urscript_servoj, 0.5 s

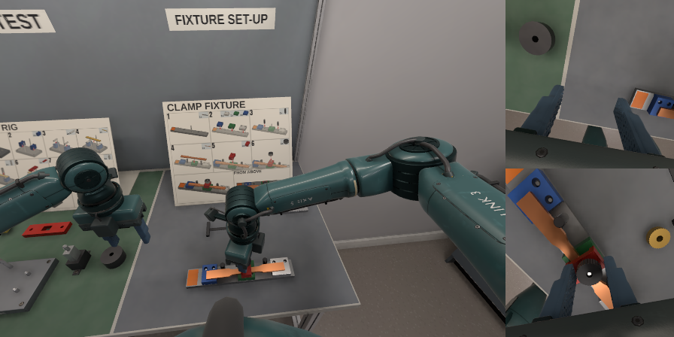R joints 80 17 -107 101 -103 73 -161, 378 -17 63, 0 -1 -100, 93 -37 0, 34. L joints 56 55 -62 113 73 -97 53, 414 244 144, 0 -1 -100, 1 -100 1, 60. Torso joints 497. Base. Head -6 40. Camera 114 -9 585, 76 -8 -64, -10 -99 0
servoj([1.3998, 0.2888, -1.8683, 1.7578, -1.8039, 1.2772, -2.8028]) # right
rq_move(177) # right
servoj([0.9837, 0.9517, -1.0800, 1.9662, 1.2749, -1.6844, 0.9210]) # left
rq_move(116) # left
set_torso([0.497])
set_base([0.000, 0.000, 0.0000])
set_head([-0.1034, 0.6991])

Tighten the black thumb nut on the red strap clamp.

servoj([1.4069, 0.2868, -1.8776, 1.7614, -1.8046, 1.2701, -2.9163]) # right
